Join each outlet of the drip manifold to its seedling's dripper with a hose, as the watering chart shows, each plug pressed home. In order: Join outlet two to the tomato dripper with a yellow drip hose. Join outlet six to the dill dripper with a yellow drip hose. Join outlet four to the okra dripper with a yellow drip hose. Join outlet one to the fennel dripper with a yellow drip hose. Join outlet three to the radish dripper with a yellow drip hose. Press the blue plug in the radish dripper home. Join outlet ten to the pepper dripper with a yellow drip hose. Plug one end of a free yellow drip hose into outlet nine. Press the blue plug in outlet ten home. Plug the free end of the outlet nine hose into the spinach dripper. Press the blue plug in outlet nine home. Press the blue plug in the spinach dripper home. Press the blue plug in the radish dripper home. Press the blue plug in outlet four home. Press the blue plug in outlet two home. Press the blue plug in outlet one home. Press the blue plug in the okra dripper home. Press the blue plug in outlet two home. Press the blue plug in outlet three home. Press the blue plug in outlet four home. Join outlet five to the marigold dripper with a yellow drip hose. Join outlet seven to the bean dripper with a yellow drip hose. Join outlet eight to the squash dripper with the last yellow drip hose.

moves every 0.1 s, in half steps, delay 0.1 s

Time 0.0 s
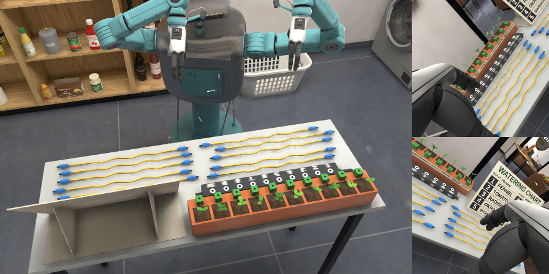C546 R476677502500600500489500401096t515488623i521606624m504606625e412659528 L573674511500600500511500599096t515512623i521394624m504394625e620680552

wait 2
R500502500
Re498498500 L500502500e503498506
Le504496509
R500500500e494492503 Le504494511
Re494490503 Le505492513
Re495488505 L500502498e507490515
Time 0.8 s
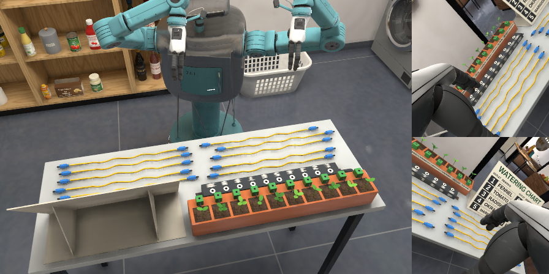C546 R476677502500600500489500401096t515488623i521606624m504606625e411658528 L573674511500600500511500599096t515512623i521394624m504394625e621679554

Re493488505 Le507490517
Re493488505 Le508488519
Re493486505 Le508486521
R500502500e493484507 Le508484523
Re493484507 Le507482525
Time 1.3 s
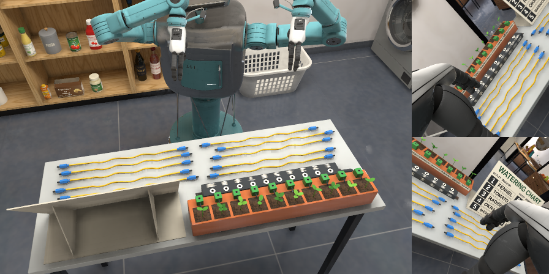C546 R476677502500600500489500401096t515488623i521606624m504606625e410654530 L573674511500600500511500599096t515512623i521394624m504394625e623675559

Re493484507 Le506482523
Re493482507 Le506482523
Re494480509 Le507480525
Re494482509 Le507478525
Re496482509 Le507478525
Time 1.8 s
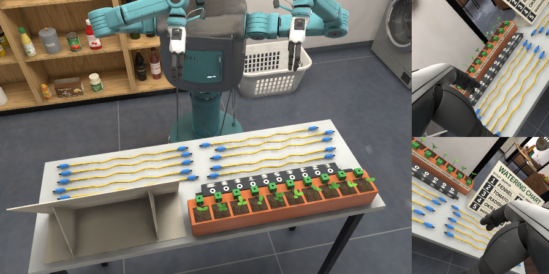C546 R476677502500600500489500401096t515488623i521606624m504606625e408649532 L573674511500600500511500599096t515512623i521394624m504394625e625669566

Re496480509 Le506478523
Re496480509 Le504478524
Re496482509 Le504476524
Re496480509 Le504474524
Re496478509 Le504474524
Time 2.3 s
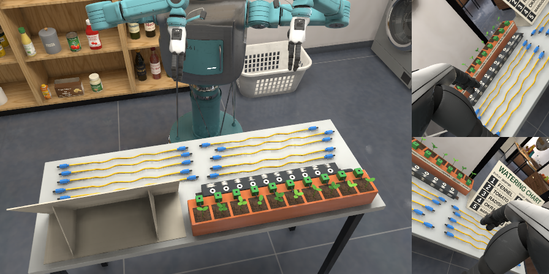C546 R476677502500600500489500401096t515488623i521606624m504606625e407644535 L573674511500600500511500599096t515512623i521394624m504394625e627663572

Re498480509 Le504472522
Re498480509 Le504472522
Re498478509 Le504470522
Re498478511 Le504468522
Re498476511 Le504466522
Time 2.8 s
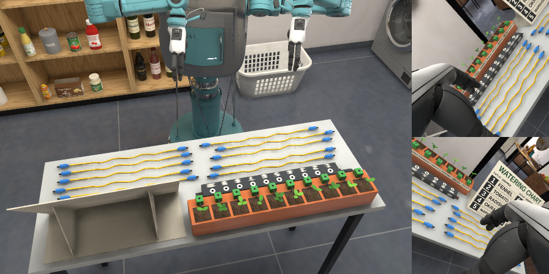C546 R476677502500600500489500401096t515488623i521606624m504606625e406638537 L573674511500600500511500599096t515512623i521394624m504394625e628655578

Re498476511 Le502466520
R500500500e500478508 Le501466518
Re500478508 Le501466516
R500498500e500478508 L500498500e501466516
Re499482506 Le502470512
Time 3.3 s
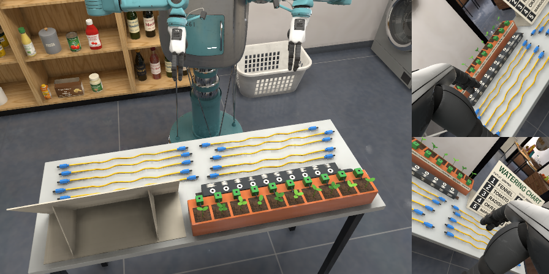C546 R476677502500600500489500401096t515488623i521606624m504606625e406632540 L573674511500600500511500599096t515512623i521394624m504394625e628645582

Re499486506 Le502474510
Re501488504 Le501478508
R500498500e501488504 Le501482508
Re501490504 L500498502e501484506
R500498500 Le501486504
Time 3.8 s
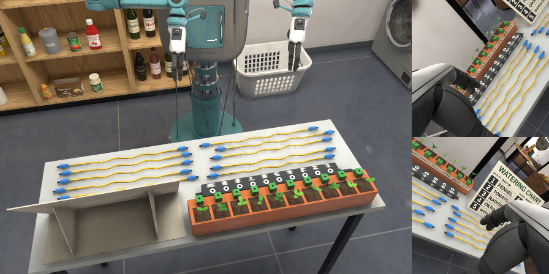C546 R476677502500600500489500401096t515488623i521606624m504606625e406628541 L573674511500600500511500599096t515512623i521394624m504394625e628639584

L500498500
Re500496502 Le500494502
hold
hold
hold
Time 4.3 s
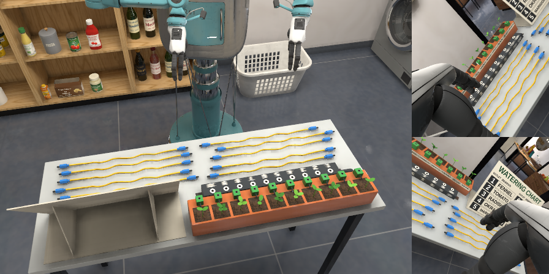C546 R476677502500600500489500401096t515488623i521606624m504606625e406627541 L573674511500600500511500599096t515512623i521394624m504394625e628638585

hold
hold
R502500502502500498500
R508502500503500493500
R514506501504502487500e496504501
R521508504507504480500e494504501
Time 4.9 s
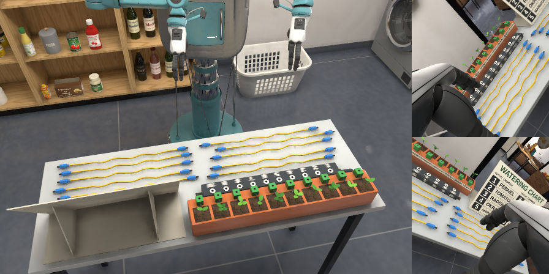C546 R478678503507600502488503401096t515488623i521606624m504606625e406628541 L573674511500600500511500599096t515512623i521394624m504394625e628638585

R525510505509506474500e492510501
R534510506512506467500e489514504
R540508507515508461500e489516504
R544506508518510456500e487518505
R547502510521512449500e485522505
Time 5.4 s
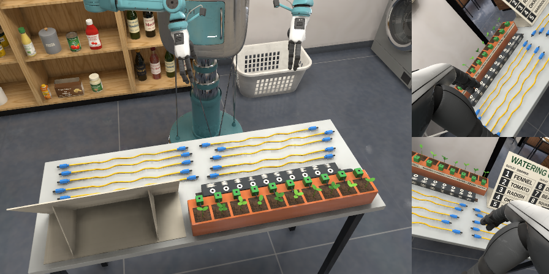C546 R490680505541590514485521404096t515488623i521606624m504606625e403632542 L573674511500600500511500599096t515512623i521394624m504394625e628637585

R550492507524516445500e481522506
R552486505527520440500e481526508
R549476501532522433500e479528510
R546462497535524428500e478528510
R542456494541526425500e479534510
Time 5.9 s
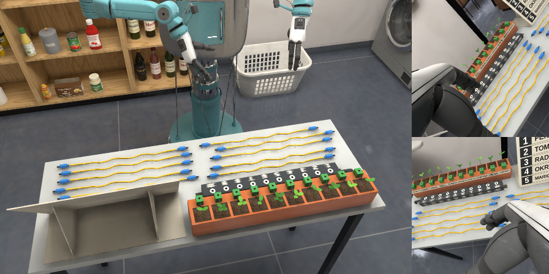C546 R504673506584551520489552415096t515488623i521606624m504606625e398638544 L573674511500600500511500599096t515512623i521394624m504394625e628638585

R539446493550526419500e484538511
R540442495565526412500e492550510
R540446499581524410500e505566507
R540456495588520414500e517574505
R534466487589518420500e527576505
